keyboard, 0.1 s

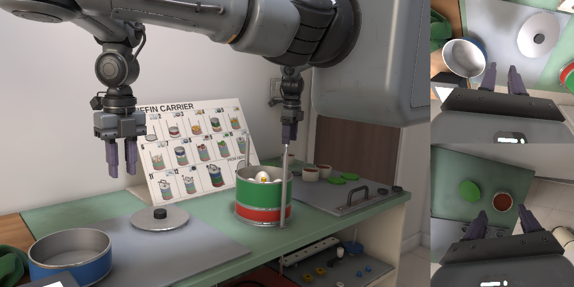R 292 317 1445, -1 100 2, 51 -2 86, 68. L -193 237 766, 0 100 0, 82 0 57, 28. Base. Camera 414, 0 23 97, 100 -1 0

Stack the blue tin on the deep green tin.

L> a14 f6 s15 e1
